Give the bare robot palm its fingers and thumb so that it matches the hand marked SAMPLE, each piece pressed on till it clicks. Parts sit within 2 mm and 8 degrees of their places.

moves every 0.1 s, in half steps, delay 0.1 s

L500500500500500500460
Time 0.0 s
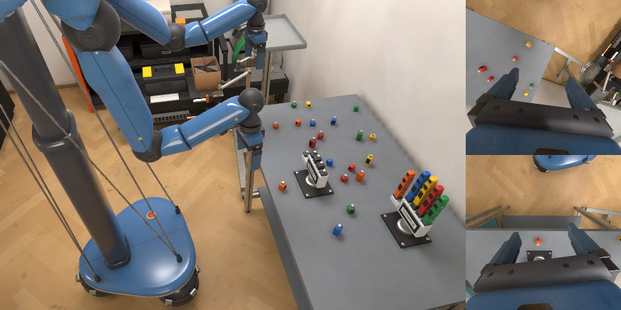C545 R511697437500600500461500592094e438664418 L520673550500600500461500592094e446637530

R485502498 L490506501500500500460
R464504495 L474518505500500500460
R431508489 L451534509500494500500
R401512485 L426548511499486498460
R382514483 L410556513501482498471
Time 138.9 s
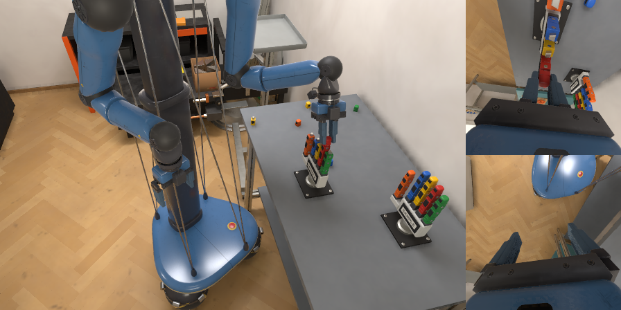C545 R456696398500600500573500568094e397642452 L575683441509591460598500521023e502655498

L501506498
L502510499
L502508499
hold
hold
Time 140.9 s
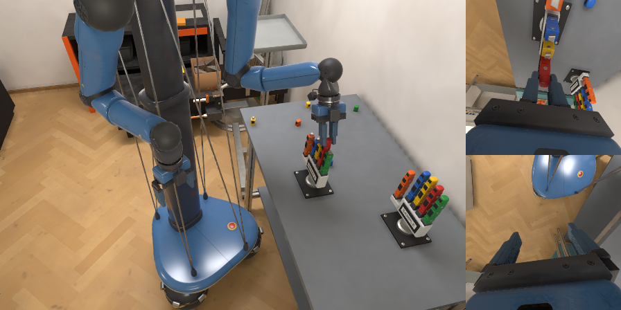C545 R456695398500600500573500568094e397642452 L576683441509591460598499521037e502655498

hold
L499500502
L496490518
L496480538
L504480571501496502500
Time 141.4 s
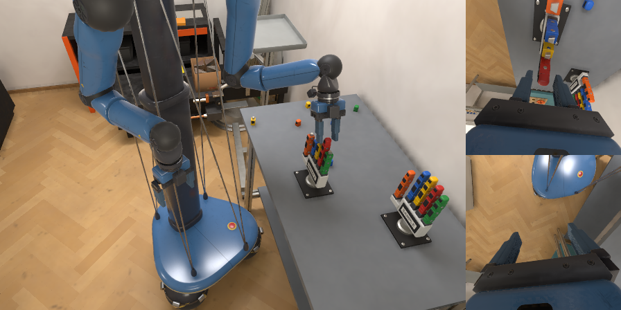C545 R456695398500600500573500568094e397642452 L575681445509591460598500521042e501655498

L518488599502490501500
L536512604504480501500
L551536598506472500500
L556548595507464502500
L556554597509460504500
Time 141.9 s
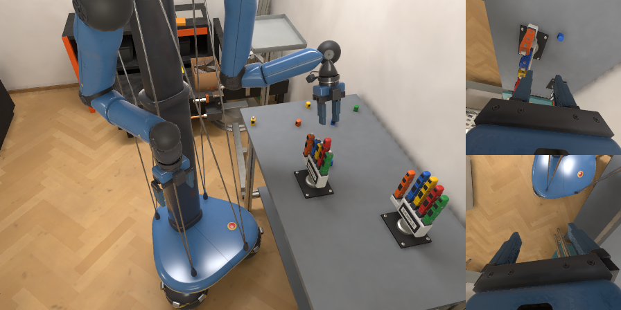C545 R456695399500600500573500568094e397642452 L585686472515593465591500541042e500655494

L550558596509458504500
L546558597509454504500
L544560598510454506500
L542562598508454506500
L542562598508454506500
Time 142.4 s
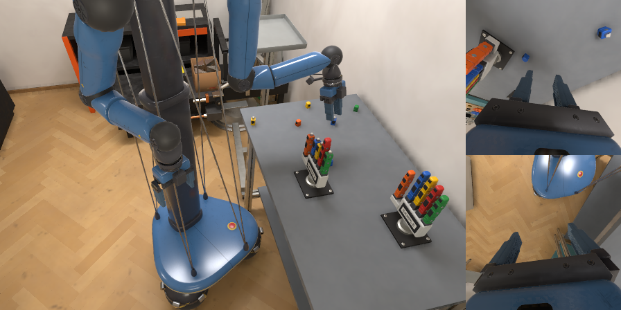C545 R456695399500600500573500568094e397642452 L598702499521596480567501574042e508655493

L542562597508456506500
L541560595506460507500
L541560593506462507500
L536554583505470505500
L530544569503478503500
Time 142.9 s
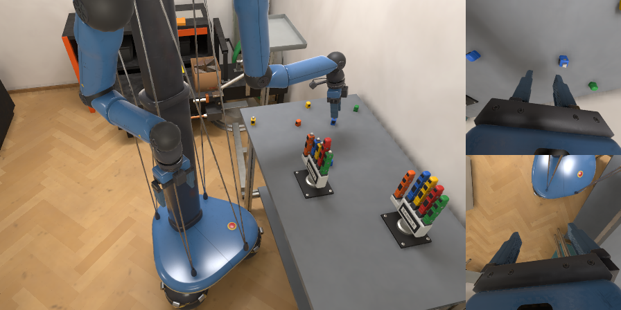C545 R456695399500600500573500568094e397642452 L609719524520598491536501593042e523654499

L523528548502486501500
L513516527502492501500
L505508511
L501502504
hold
